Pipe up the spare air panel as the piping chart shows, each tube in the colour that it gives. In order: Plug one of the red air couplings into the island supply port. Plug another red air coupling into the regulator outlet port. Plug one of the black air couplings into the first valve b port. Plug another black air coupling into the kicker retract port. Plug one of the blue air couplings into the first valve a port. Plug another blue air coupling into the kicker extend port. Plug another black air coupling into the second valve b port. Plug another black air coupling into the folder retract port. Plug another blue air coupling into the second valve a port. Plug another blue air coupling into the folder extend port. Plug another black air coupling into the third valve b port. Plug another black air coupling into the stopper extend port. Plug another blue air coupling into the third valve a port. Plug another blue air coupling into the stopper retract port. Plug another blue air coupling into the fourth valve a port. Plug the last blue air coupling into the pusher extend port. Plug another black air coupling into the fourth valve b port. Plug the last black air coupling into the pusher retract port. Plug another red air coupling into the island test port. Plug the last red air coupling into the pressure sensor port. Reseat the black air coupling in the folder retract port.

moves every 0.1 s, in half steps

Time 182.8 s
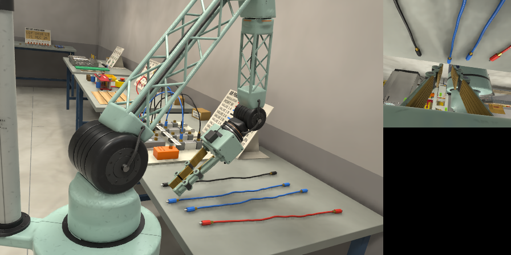C516 R503616476437570468545500411030e535442483

hold
R500514493502500499500
R496528486
R492530488
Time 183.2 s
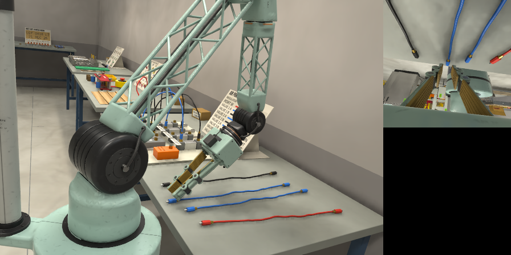C516 R503619474437571468545500411030e537444483

R494524494
R496518498
R496512498
R497506499
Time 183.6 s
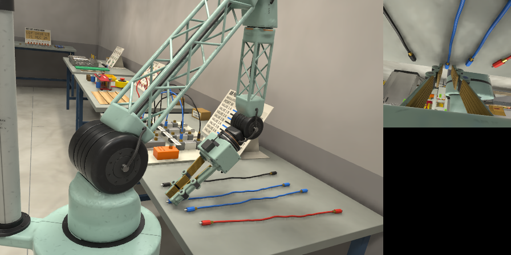C516 R502623473437570468545500411030e540447486

R500502500501500497500
hold
R500498500500500500470
R501500502500500500500
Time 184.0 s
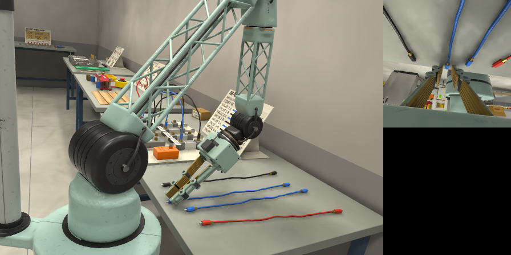C516 R502623473437571468545500411030e539447486

hold
hold
hold
hold
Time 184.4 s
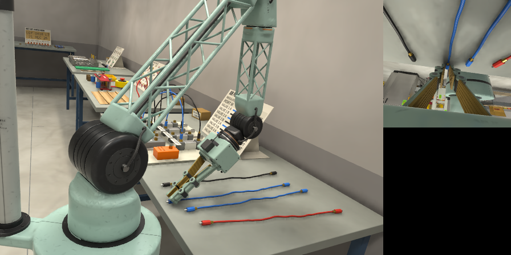C516 R502623473437571468545500411014e539447486

hold
hold
R500478500
R500454500
R499430498499498498500
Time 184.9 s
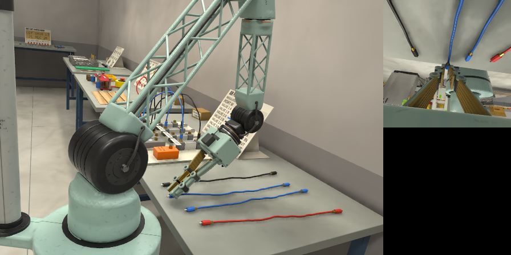C516 R502617473438572469545500411014e535443483

R501414502497498499500
R505396504493498500500
R514386507491500497500
R523382513489500495500
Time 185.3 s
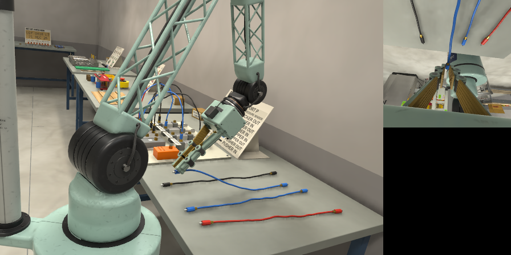C516 R504593475442575466545495411014e517427468

R535384520490500492500
R545388525491502489500
R550390525491502487500
R551394526493502483500
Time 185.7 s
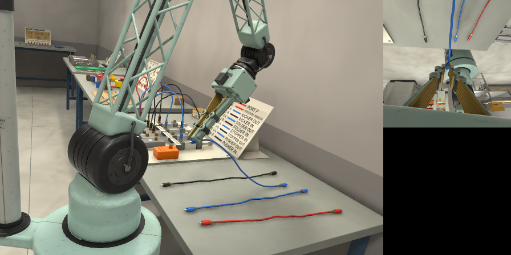C516 R515568480451580464542486410014e500416453

R553394530493502478500
R556396530494502476500
R556396530495500474500
R555396529497502473500
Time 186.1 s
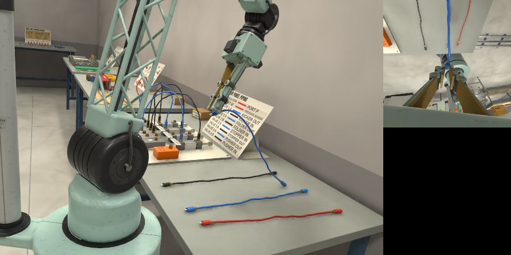C516 R527544487467587464537476410014e487412443

R553396530497506471500
R552394535502518470500
R545396542505528471500
R528402558509538473500
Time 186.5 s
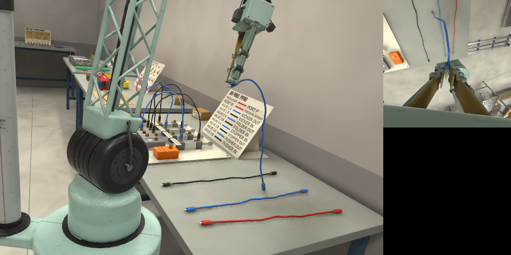C516 R537521495482594470515473405014e479409435

R504416576513544477500
R478438591517548482500
R452462598518548488500
R434486601516544492500
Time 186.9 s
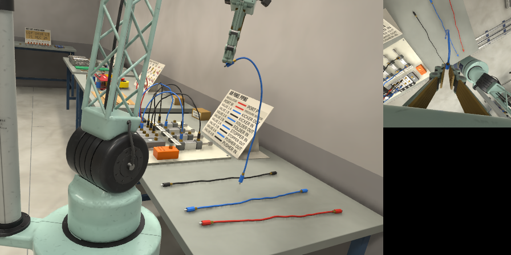C516 R530509515487598485478482404014e474408433

R426502599517542496500
R422516597517534496500
R423528594518526495500
R425544590522516493500
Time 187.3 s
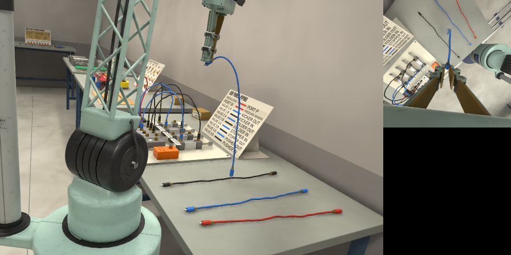C516 R514514536492600496456492411014e471408435

R431558584521506491500
R437574575521500488500
R443590566519496485500
R445596558515492483500
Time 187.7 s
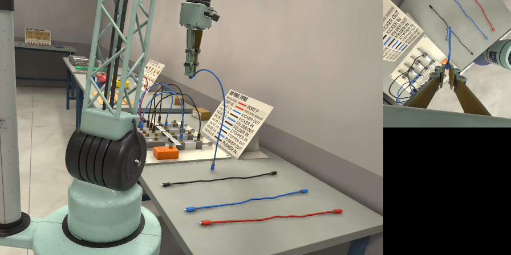C516 R502529550501600504456505410014e468409439

R446598557513488480500
R444596556509482477500
R440592554505480475500
R436586552502476474500
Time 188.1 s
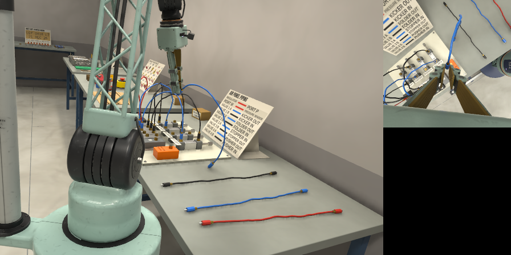C516 R488552564521597509471515406014e464411451

R434582553500474474500
R433578551499472472500
R433578551496470469500
R430578553495466467500
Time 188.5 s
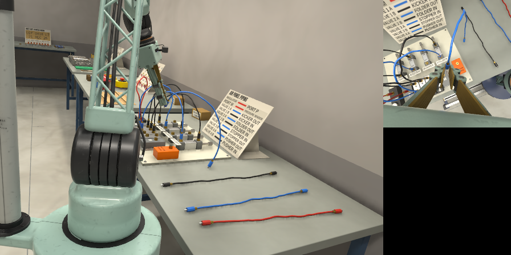C516 R474569575541591512495515401014e454417471

R426582558495462467500
R424584562496458464500
R427582567496458464500
R434574570498460468500
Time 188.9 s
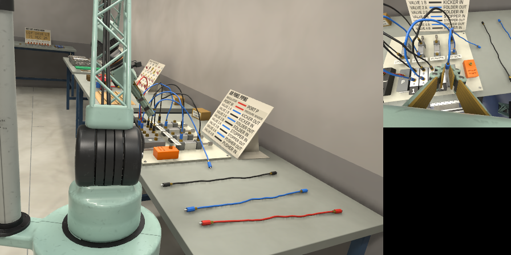C516 R461584587557580520523508403014e436430494

R443564571498466475500
R458556564500472481500
R471556548501480487500
R483552528501488494500
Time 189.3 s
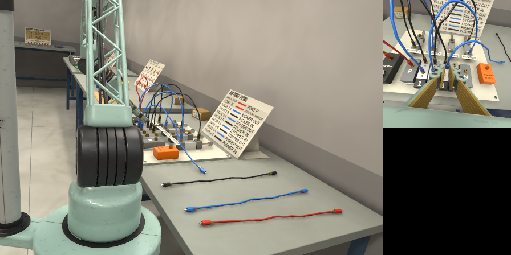C516 R451597600564571529542500409014e423443509

R493546512502492499500
R499532503
R499516498
R499504498
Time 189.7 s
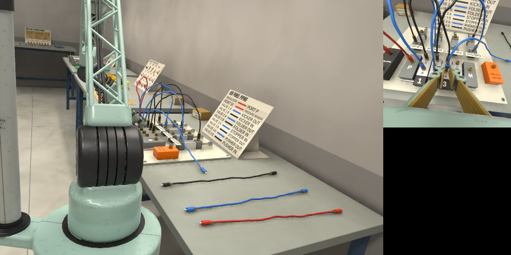C516 R450604602564570532545500411014e420447513

hold
hold
hold
hold
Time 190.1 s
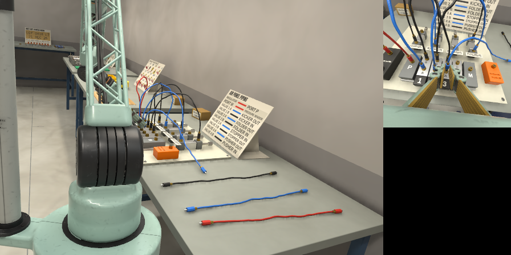C516 R450604602564570532545500411014e421447513

hold
hold
hold
hold
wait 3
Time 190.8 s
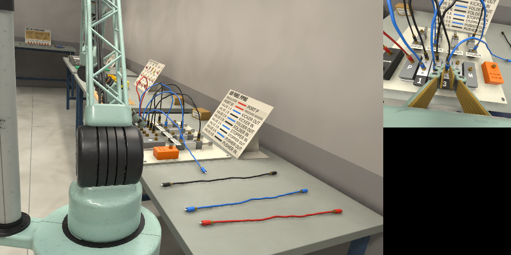C516 R450604602564570532545500411014e421447513

hold
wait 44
R500504500501500497500
R500508500
R498510501502500496500
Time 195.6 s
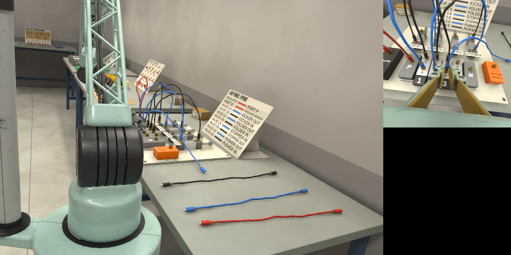C516 R450605602565569532545500410014e420448514

R498510501502500496500
R498510501
R500512500
R502512499
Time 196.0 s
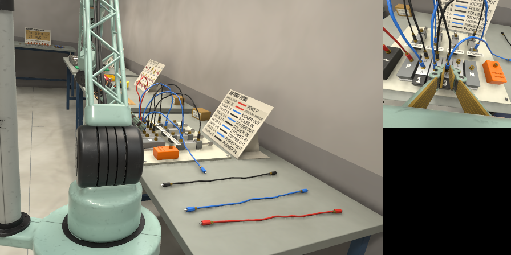C516 R450608602566568533544500410014e418450516

R502512499
R500512500
R500516500
R500518500
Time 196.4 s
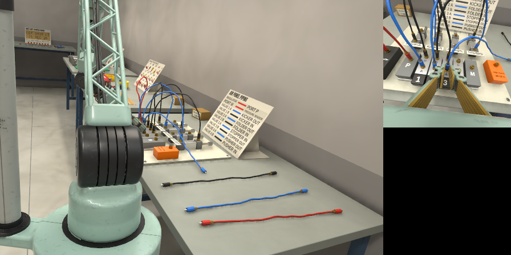C516 R450609602566567533544500410014e417451517

R501518502
hold
hold
hold
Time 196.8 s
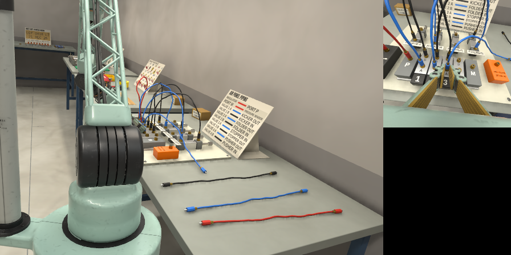C516 R450610602566567533544500410014e417452518

R500510500
hold
hold
R500504500
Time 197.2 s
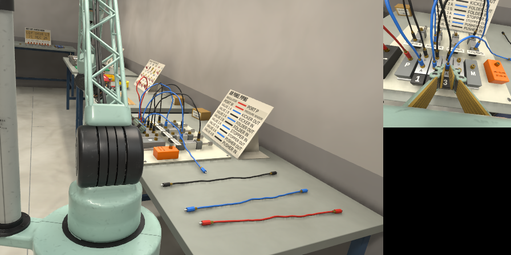C516 R450610602566567533544500410014e417452518

R500498500
hold
R500498500
hold
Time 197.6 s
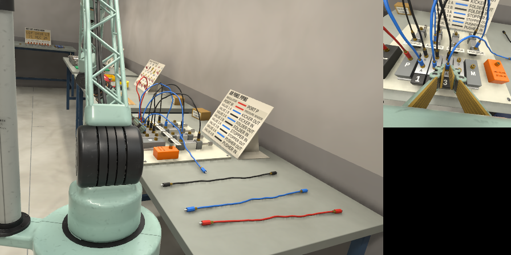C516 R450610602565568533545500411014e418451517

hold
R500498500500500500511
hold
hold
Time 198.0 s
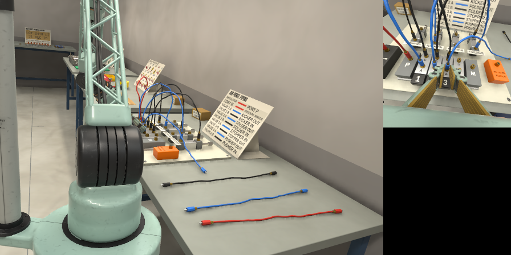C516 R450610602565568533545500411017e418451517

hold
hold
hold
R493494497
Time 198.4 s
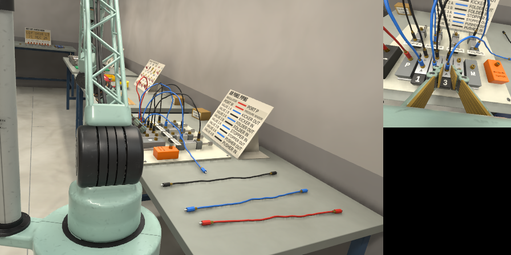C516 R450610602565568533545500411025e418451517

R483480492
R472462483
R468448473500502500500
R485446459500510500500
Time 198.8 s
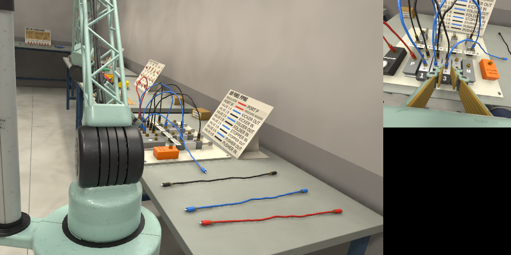C516 R444600597566568533544501410025e416446511

R531454441497524499500
R571470434497536502505
R593482434497544502500
R599490440499550503500
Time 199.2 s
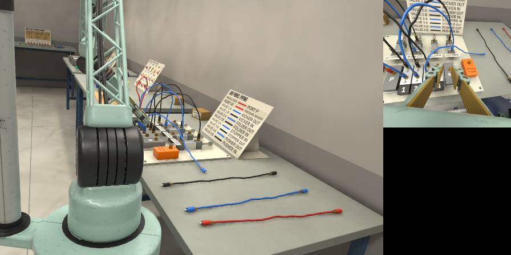C516 R459594583570570515519501402030e424440505

R603496442499554503500
R606496442498556504500
R606498442499558506500
R607498441501560504500
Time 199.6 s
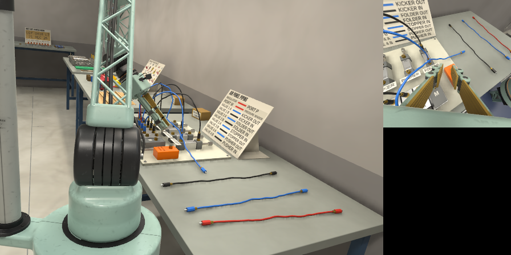C516 R482593570567573487478502402030e438439509

R606498442501558502500
R607498441501556502500
R607500441502556503500
R605508441499552503500
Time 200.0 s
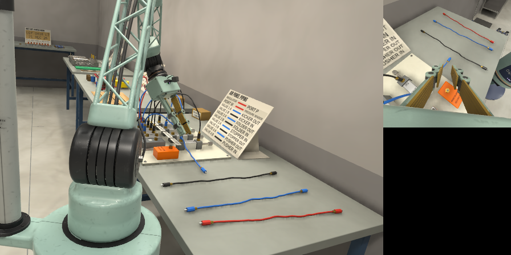C516 R505593558553576463440503420030e458439511

R602520440498548501500
R591536445498542501500
R570554454499536503500
R546564465501526502500
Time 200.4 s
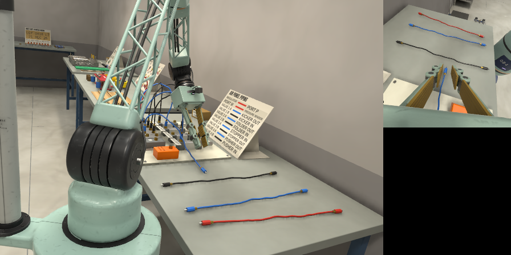C516 R523602546536578448418500443030e477444516

R527566475500518500500
R511560483500510500500
R506550491
R503530493
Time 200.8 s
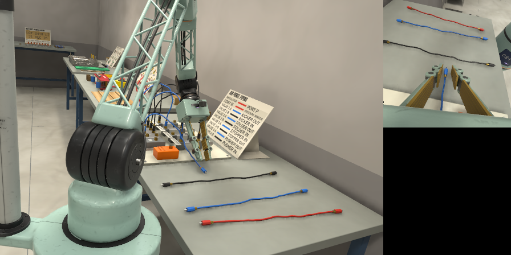C516 R526614543532577445414499449030e484451523

R501514497
hold
hold
hold
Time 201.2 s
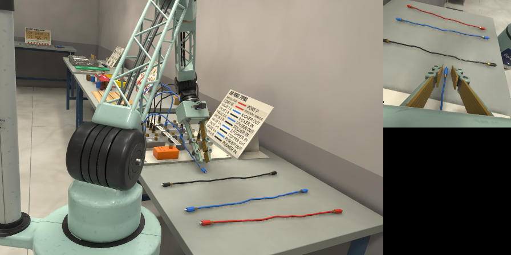C516 R526615543533578446415500448030e484452524

R503514498503502501500
R507528496
R506532494
R503526493
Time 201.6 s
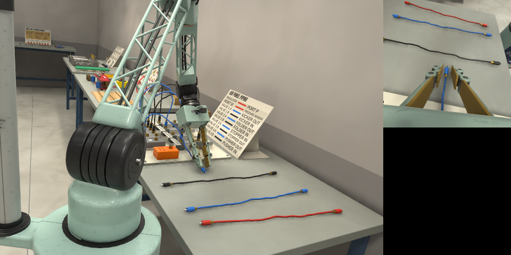C516 R527620542532578446414500449030e486454526

R502518496
R502512499
R502506499
hold
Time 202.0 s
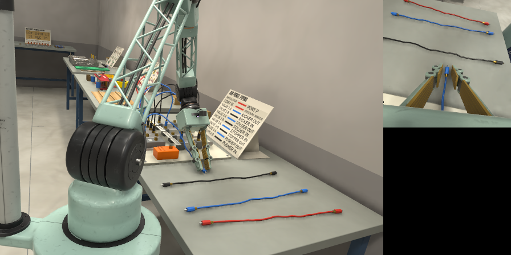C516 R527623541532578446414500449030e487456527

hold
R500500500500500500470
hold
hold
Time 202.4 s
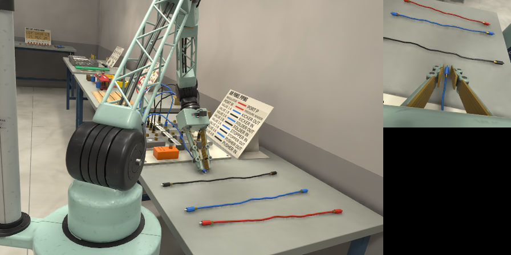C516 R527623541532578446414500449019e487456527

hold
hold
hold
hold
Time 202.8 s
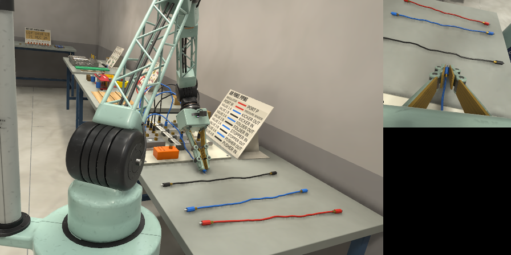C516 R527623541532578446414500449014e487456527

hold
hold
R495478503
R490454507
R488430510502500503500
